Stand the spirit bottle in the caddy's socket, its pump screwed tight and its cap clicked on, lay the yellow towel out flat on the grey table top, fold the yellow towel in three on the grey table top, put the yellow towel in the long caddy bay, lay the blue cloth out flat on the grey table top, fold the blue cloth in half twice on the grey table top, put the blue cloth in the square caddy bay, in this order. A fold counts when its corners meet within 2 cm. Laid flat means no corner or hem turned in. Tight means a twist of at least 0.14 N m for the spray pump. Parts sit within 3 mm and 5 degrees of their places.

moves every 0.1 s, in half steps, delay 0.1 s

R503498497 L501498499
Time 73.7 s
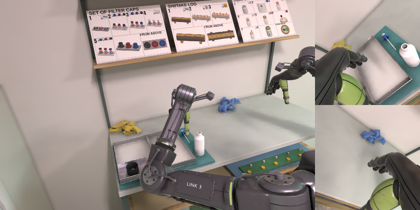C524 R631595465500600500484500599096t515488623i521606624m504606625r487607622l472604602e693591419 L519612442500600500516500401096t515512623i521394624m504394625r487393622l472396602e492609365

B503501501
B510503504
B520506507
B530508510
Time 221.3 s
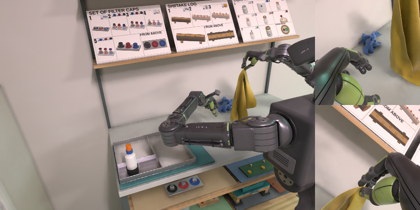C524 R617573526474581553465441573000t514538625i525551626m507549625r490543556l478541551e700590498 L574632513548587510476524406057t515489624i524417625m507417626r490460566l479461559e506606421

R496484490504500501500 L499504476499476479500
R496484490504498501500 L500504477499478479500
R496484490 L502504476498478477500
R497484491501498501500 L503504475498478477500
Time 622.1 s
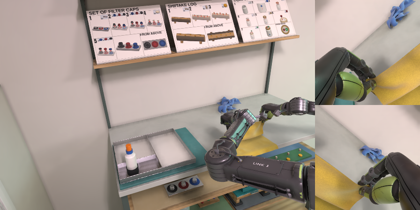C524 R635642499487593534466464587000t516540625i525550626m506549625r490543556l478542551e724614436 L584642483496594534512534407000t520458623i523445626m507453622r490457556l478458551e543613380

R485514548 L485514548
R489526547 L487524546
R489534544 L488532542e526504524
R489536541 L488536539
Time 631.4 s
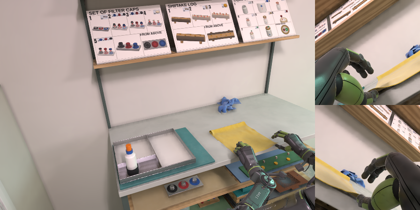C524 R646664474468547582483412544031t515524624i524570625m506570625r490541566l478539560e739646411 L592664458489548587506588453032t515476625i524430625m506430625r490460566l479461560e548650349

R498494507 L497496506
R497494511 L497494508
R497496511 L498494510
R497496508 L498494510
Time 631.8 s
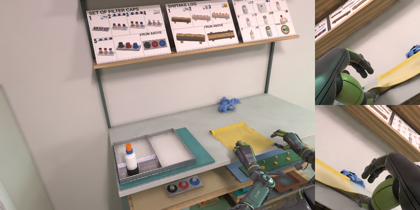C524 R645664476468547582483412544031t515524624i524570625m506570625r490541566l478539560e738646412 L592664460489548587506588453032t515476625i524430625m506430625r490460566l479461560e548650349

R497496508 L497494508
R498496507 L497494508
hold
R500498500
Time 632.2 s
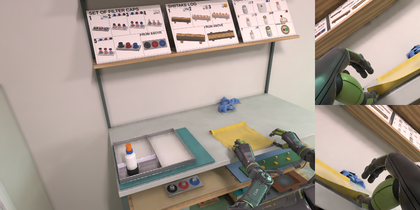C524 R644663478468547582483412544031t515524624i524570625m506570625r490541566l478539560e738646412 L591663462489547587506588453032t515476625i524430625m506430625r490460566l479461560e549649351

hold
hold
R500498500496500499500 L500498500496500499500
R499498501489500497500 L499498501490500498500
R497496506483500494500 L499498504484500498500e490484513
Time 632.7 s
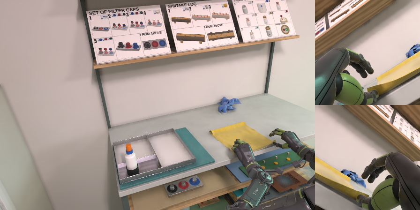C524 R644664479469549581482413546031t515524624i524570625m506570625r490541566l478539560e738646412 L591663462489550586507587451032t515476625i524430625m506430625r490460566l479461560e549649351

R496496507480500491500 L500498506479500498500
R497496508476500490500 L498496507475500497500
R498496507475500491500i500501500e501474521 L498498507472500497500
R498498507475500491500i500500501 L498498507472500497500
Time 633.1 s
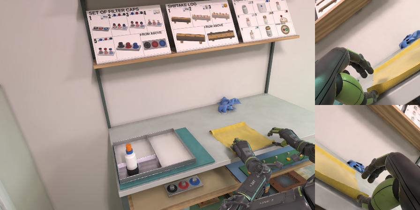C524 R644664480472564572477423559031t515524624i524570625m506570625r490541566l478539560e738643415 L591664464490563577509577437032t515476625i524430625m506430625r490460566l479461560e546646354

R497500508473500490500i500501500 L501498507472500497500t500499500i500501500m500501500
R497500508473500490500t500505500i499498500m500498500l500500499 L500500506472500497500
R497498506476498490500t500499500i500499500m499500500l501500500 L500500506473500495500t500498500
R499500504476498490500t500504499i499497499m500498499l500500499 L500500506475500497500t500499500
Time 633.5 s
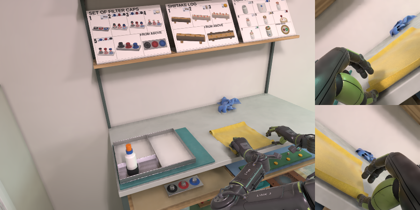C524 R643665482477578558472438573028t515526624i524570625m506569625r490541566l478539559e737638420 L591665465492578562510562423030t515476625i524431625m506431625r490460566l479461560e544640359

R499500504478500491500t500499500i500499500m500499500l500500501 L500500506476500498500m500501500
R499500504482500493500 L499500504480500497500
R500498503486500494500 L497500503486500497500
L500500500492500500500
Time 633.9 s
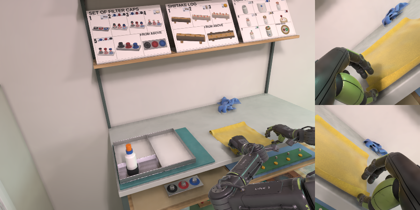C524 R643666483482587545468451581027t515526624i524569625m506568625r490541566l479539560e735633423 L591666466494587548512549414028t515474624i524431625m506432625r490460566l479461560e544635364

L501500499
hold
Lt500502500
hold
R499500499496500499500 L503500500496500499500
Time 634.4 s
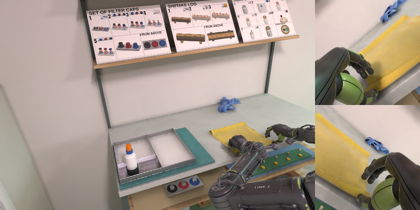C524 R643666483483588544468453582028t515526624i524569625m506568625r490541566l479539560e735632424 L590666466494588546512547412027t515473624i524431625m506432625r490460566l479461560e543634365

R499500499490500496500 L504500501492500497500t500503500e500486514
R499498501486500494500 L506500503486500497500
R500498503483500494500e490478518 L506500503482500498500t501503501
R500500503480500494500 L507500504479502498500t501503501
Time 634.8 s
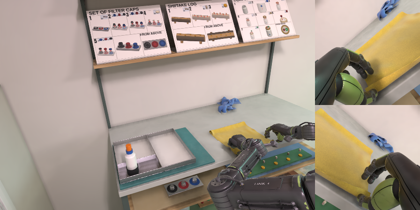C524 R643666483486592537466461586028t515526624i524569625m506568625r490541566l479539560e734631426 L591666466495592539512539409028t514474624i524431625m506432625r490460566l479461560e543632368

R500500503479500493500l500500499 L506500503477500497500i500501500
R499500501478500491500t500504500i500498500m500498500r500500499 L503502503477500497500t501501501
R499500501479500490500t500508498i500496499m500496498r500500497l501500497 L501502501477500497500t501500500
R500502500480500491500t501514496i499493498m500493497 L500502500477500497500t501496499i499503499m500503499r500500499l500500499
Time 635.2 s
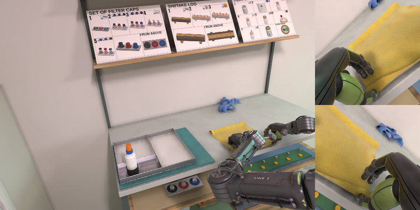C524 R643667483491597521464477591024t515528624i524568625m506567625r490541565l478539559e731626429 L592667467497597523512523404027t514474624i524432625m506432625r490460566l479461560e545628373

R500500500482500493500t501516495i499491498m500491497r500500497l501501497 L500502500480500497500t501490498i499506499m500506499r500500497l500500497
R501500496487500496500t499497502i500499501m500499502r500500503l500500502 L501500496487500498500t502481494i499510497m500510496
R503498492t499493504i501501502m500500503 L500498492497500500500t503472489i498514496m499514495r500500497l500500497
R503498489t499490503i501504501m500503502 L502498490t503475489i498513496m499513495r500500497l500500498
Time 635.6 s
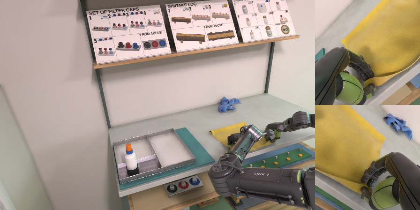C524 R643668482496599510464489593009t515537622i523561624m506561624r490540564l479539558e728624431 L592668466499599511513511401004t516459620i523440623m506440622r490460563l479461557e546626377

R503496492503500500500t501510497i499494498m500494498r500500499l500500499 L500498492i499511497r500500497l501499498
R503498494t500499500i500499500m500499500r500499500l500501500 L500498494i499512496m500508497r500500497l501499498
Rt501508498i499496499m500496499r500500499l500500499 Lt503488495m500507498r500500497l500499498
Rt501513495i499494498m499494497r500500497l500500498 Lt502492498i498508498m500505499l500500498
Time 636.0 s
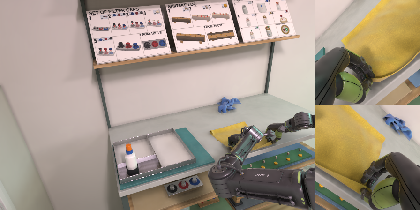C524 R643668481496599511464488592007t515537623i523560624m506559624r490540565l479539559e729624431 L592668465499599512513512401000t516452618i524443624m506445622r490460560l479460554e546626376

Rt502517494i499492497m499493496 Lt501497500i498506499m500503500r500499498l500500498
Rt501509497i500496499m500496498r500500497l501501497 Lt500500501i499505499m500502500r500499498l500499498
Rt500502500i500497500m500499501r500500497 Lt500503502i500504499m500501500
Rt500498501i500499500m500501501l501501498 L500498497501500501500t500504502i500503499r499499499
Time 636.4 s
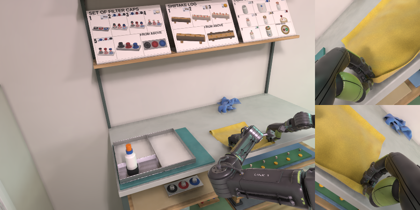C524 R643668481496599511464488592000t516548619i523556623m506554622r490540562l479540556e729624431 L592668465499599512513512401000t516453620i523442625m506445624r490459557l479459552e546626376

Rt500496502i500500501m500501501r500500497l500500498 Lt500505502m500500501r499498500
Rt499486505i501505502m501507503r500500502l500499502 Lt500504502i499501500l500500501
Rt499487504 Lt500503501r500500502l500501502
Lt500503501m500499500r500501503
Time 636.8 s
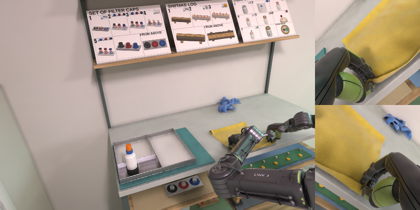C524 R643668481496599511464488592004t516539623i523558625m506558624r490540561l479539555e729624431 L592668465498599512513512402000t516459623i523444625m506445625r490458557l478458552e546626376

Rr500500502l500500502 Lr500501503l501501503
Rt500497501r500500502 Li501500500r500501503
Rr500500502l500500502 Lr500500503l501501503
Rr500500502l500500502 Lt499498501i501503501m500503501r500501506l500501505
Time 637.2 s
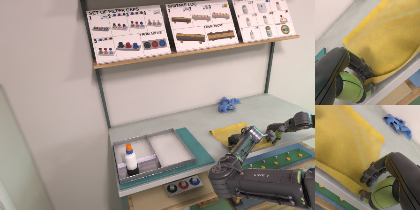C524 R643668481496599511464488592011t515534624i524560626m507561626r490540564l479539558e729624431 L592668465498599512513512402003t516461623i523444625m506444624r490459561l479460555e546626376

hold
R501498499t499498500 Lt500497500i500505500m500504500
Lt500496500i500506499m500505500
Lt500495500i500506499m500505500
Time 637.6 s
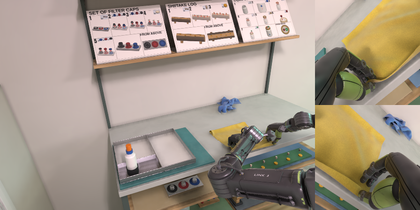C524 R643668481496599511464488592012t515533625i524560626m507561626r490540566l479539560e729624431 L592668465498599512513512402000t515460624i524447626m506447626r490460566l479461560e546626376

Rt500498500 Li499506499m500506500
Lt500495498i498503499m500503498r500500499
Lt502483494i497508497m499509495r500500498l500500498
Lt503469487i495514494m498515491r500500497
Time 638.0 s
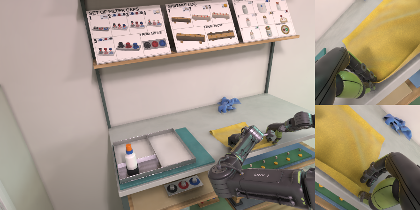C524 R643668481496599511464488592013t515532624i524560626m507561626r490540566l479539560e729624431 L592668465498599512513512402000t514461626i524451625m506449627r490460566l479461560e546626376

Lt505460480i494518491m498519488r500500497l501500497
R500496497t500498500i500502500m500501500 Lr500500497
R500492494 Lm497518489r500500497l501499498
R503492492t500494500i500506500m500506500 Lr500500497l500500498
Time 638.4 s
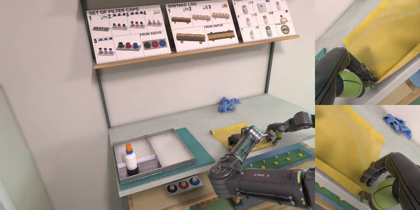C524 R643667481496599511464488592015t515531624i524561626m507561626r490540566l479539560e729624431 L592668465498599512513512402000t514457625i524451625m506451625r490460562l479461556e546626376

R503494489497500500500t500496500 Lr500500497l500500498
R503498489 Lr500499497l500500498
R500498494499500499500 Lr500499497l500499498
Ll500499498
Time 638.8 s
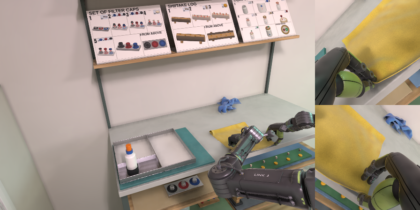C524 R644667479496599510464489593025t515527624i524566626m507567626r490540566l479539560e729624431 L592668465498599512513512402000t514457625i524450625m506452625r490460559l479460554e546626376

Lr500499498l500499498
R501498499
Lr500499499l500499499
R503498497504500501500t500502500i500499500m500499500 Lr500498499
R503500494514500506500
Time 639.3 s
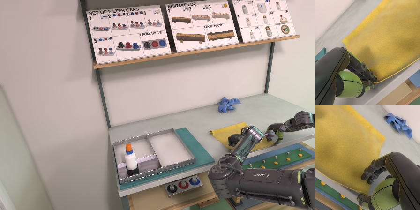C524 R644667479497599510464490593025t515527624i524567626m507567626r490540566l479539560e729624431 L592668465498599512513512402000t514457625i524450625m506452625r490458556l478459551e546626376

R503502492520500509500t500505500i500494500m500494500
R504502487517500506500t500505500
R503500489510500504500i500495500m500495500
R502500493t500502499i500498499m500498499
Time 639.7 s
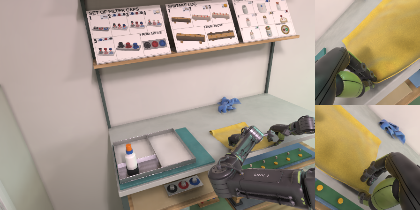C524 R644667478492598521464478591016t515531624i524562626m507562626r490540566l479539560e732626429 L592668465498599512513512402000t514457625i524450625m506452625r490457556l478458551e546626376

Rt501509498i499495499m499495498r500500499l500500498
Rt500501500i500498500m500498500r499500500l501500500
Rt501506498i499496499m500496499r500500499l500500499
Rt500497501i500502500m500502501r500500501l500500501
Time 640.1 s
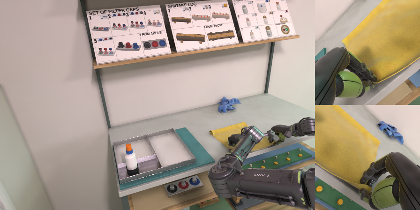C524 R644668478491597522465476590005t515537623i523557625m506558624r490540565l479539559e733627428 L592668465498599512513512402000t514457625i524450625m506452625r490457556l478458551e546626376

hold
hold
hold
hold
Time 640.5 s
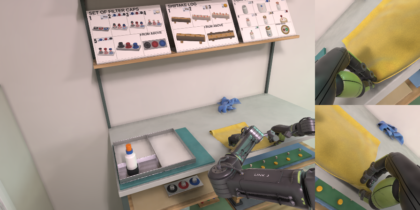C524 R644668478491597522465476590009t515535624i523559625m506559625r490540566l479539559e733627428 L592668465498599512513512402000t514457625i524450625m506452625r490457556l478458551e546626376

R501500496t500504500i500496500m500495500
R503502494
R503500494t500504500i500496500m500495500
Rt499504500i500496500m500495500
Rt499504500i500496500m500495500 Li494518491
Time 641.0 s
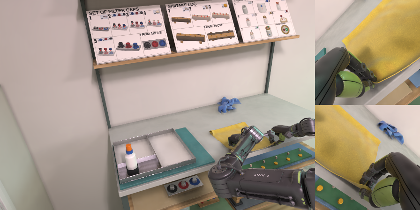C524 R645668477491597522465476590002t516538624i523556625m506555625r490540566l479539560e734627428 L592668465498599512513512402000t514457625i524450626m506452625r490457556l478458551e546626376

Rt500504500i500496500m500494500
Rt500506500i500495500m500494499
Ri500494499
Rt500503499i499496499m500496498
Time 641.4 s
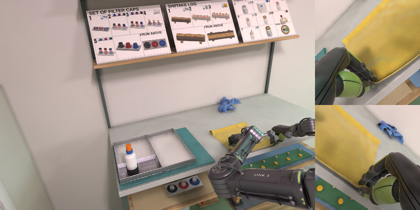C524 R645668477491597522465476590000t515539625i524553626m506551627r490540566l479539560e734627428 L592668465498599512513512402000t514457625i524450626m506452625r490457556l478458551e546626376

Rt501517493i497491496m499489494r500500498l500500499
Rt503530486i495485493m498483490r500500497l501500497
Rt504537481i494482492m496480488r500500497
Rr500500497l501501497
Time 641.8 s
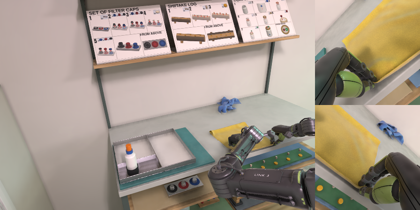C524 R645668477491597522465476590000t515540625i525551626m507550627r490540564l479539558e734627428 L592668465498599512513512402000t514457625i524450626m506452625r490457556l478458551e546626376

Rr500500497
R501500499t504537482i493485493r500500497l500500498
Rr500500497l500500498
Rl500500498
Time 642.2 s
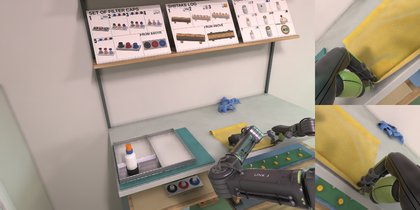C524 R645668477491597522465476590000t515541625i525548625m507549627r490540561l479540555e733627428 L592668465498599512513512402000t514457625i524450626m506452625r490457556l478458551e546626376

R501494501501500499500r500501497l500501498 L500494500
R500486506t504537481i494484492l500501498 L500488500503500500500
R498478510503500500500 L500478500507500502500
R498470513503500503500r499501499l500501499 L499472499510500502500
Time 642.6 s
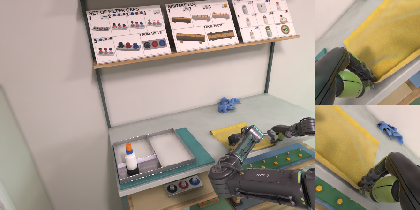C524 R645667478492597522465476590000t515542625i524549625m507550627r490541558l479541552e733627428 L592667465498599513513513402000t514457625i524450626m506452625r490457556l478458551e546626376

R497468514504500501500i495483492m497481488l500501499 L499470501513500502500
R497468514507500502500r500501499 L499470501518500502500
R496472513508500503500r500502499 L497472503520500503500
R497476511506500503500 L496476501517500503500
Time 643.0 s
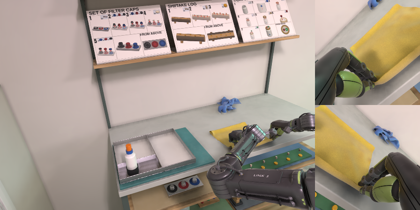C524 R644661481491596526465473590000t515542625i524550625m506550627r490542556l478542551e733625429 L592661466497597522513523403000t514457625i524450626m506452625r490457556l478458551e544626375

R498484507504500501500e500490506 L499484501511500500500
hold
R501496499 L500498497
R501496499
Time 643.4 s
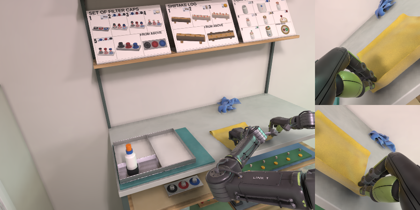C524 R643658483489595529465469589000t515542625i524549625m506549627r490543556l478542551e733623430 L592658467496595531513531406000t514457625i524450626m506452625r490457556l478458551e543626373

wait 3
L499498499
hold
L499498499
hold
hold
R499486504501500501500 L499486501501500501500
R496472507 L497472506
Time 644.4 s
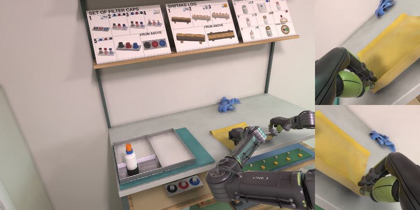C524 R643658483489595529465469589000t515542625i524549625m506550627r490543556l478542551e733623430 L591658467496595531513531406000t514457625i524450626m506452625r490457556l478458551e543626373

R494458511504500501500 L497456511504502501500
R494450514506500503500 L497448514507502502500e497476511
R493440515506500503500 L497440514507500502500
R494432514507500502500 L496436513507500502500
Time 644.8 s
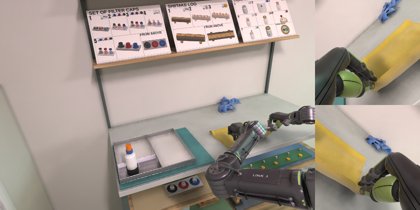C524 R642650486488594531466467588000t515542625i524549625m506549627r490543556l478542551e731621431 L590650470496594533512534407000t514457625i524450626m506452625r490457556l478458551e543623375

R496430507507500502500 L498432510508500500500
R496430504507500502500e496470510 L499430504508500500500
R499432501508500503500 L500428503507500502500
R501432501507500504500 L500428503507500502500
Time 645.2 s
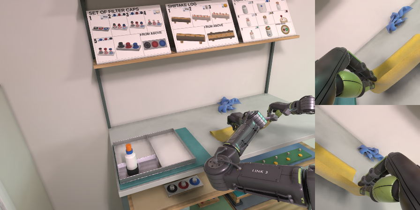C524 R641636489487592536466462586000t515542625i524549625m506549627r490543556l478542551e730615434 L590636472495592538512539409000t514457625i524450625m506452625r490457556l478458551e542618377

R501432501506500503500 L501430501507500502500
R501428501507500502500 L501430499506500500500e497468511
R500430497507500502500e497468508 L501430499506500500500
R499430496506500503500 L500432497507500502500
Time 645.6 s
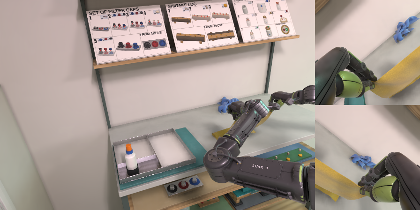C524 R641621490485590540467457584000t515542625i524549625m506549627r490543556l478542551e729609435 L590621473494590543512543410000t514457625i524450625m506452625r490457556l478458551e542611379

R500428492506500503500 L500428494508500500500
R503432489506500503500 L500430489507502502500
R505430482508500503500 L503428483507500502500
R506430477508500503500 L507432479507500502500
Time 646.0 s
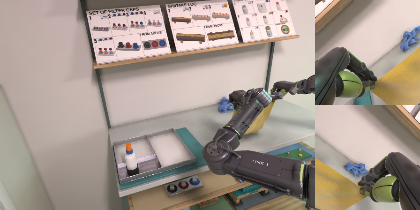C524 R641606489483588544468453582000t515542625i524549625m506549627r490543556l478542551e729603437 L590606473494588547511548413000t514457625i524450625m506452625r490457556l478458551e542605381

R507432476506500503500e501466501 L509434478507500502500e499468504
R509434475506500503500 L510436476507500502500
R510436470507500502500 L510436470506500500500
R510434468 L510434465506500500500
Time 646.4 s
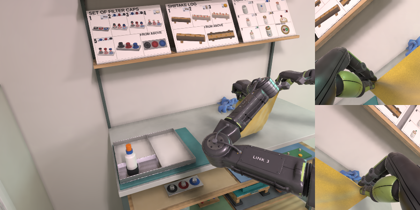C524 R642592484481585549469448580000t515542625i524549625m506549627r490543556l478542551e729596437 L591592468493585552511552415000t514457625i524450625m506452625r490457556l478458551e541599382

R513434459504500501500 L512436458507500502500
R513440454506500503500 L515440452
R513456454506500503500 L513454454504500501500
R512474458 L512474458504500501500
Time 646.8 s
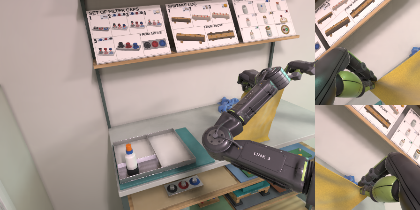C524 R645578476480583552470444577000t515542625i524549625m506549627r490543556l478542551e729590437 L594579460493583555511556418000t514457625i524450625m506452625r490457556l478458551e541592382

R510496468e511494497 L509498469503500500500
R507512479 L507514479
R506514489 L504514487
hold
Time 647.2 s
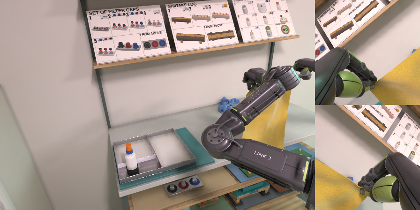C524 R647577469479582553470443576000t515542625i524549625m506550627r490543556l478542551e731588436 L596577453493582557510558419000t514457625i524450625m506452625r490457556l478458551e540591380

hold
hold
hold
hold
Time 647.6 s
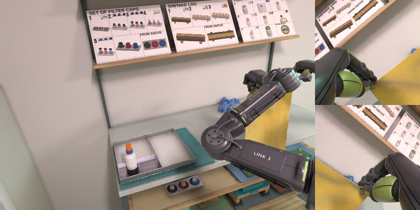C524 R647578469479582553470443577000t515542625i524549625m506549627r490543556l478542551e731589436 L596578453493582557510557419000t514457625i524450625m506452625r490457556l478458551e540591380

L501496499
hold
R500498497
hold
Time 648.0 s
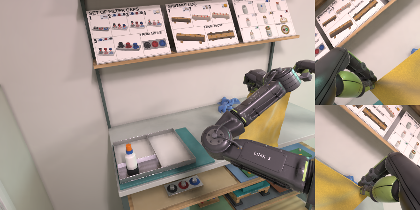C524 R647578469479582553470443577000t515542625i524549625m506549627r490543556l478542551e731589436 L596578453493582557510557419000t514457625i524450625m506452625r490457556l478458551e540591380

hold
hold
hold
hold
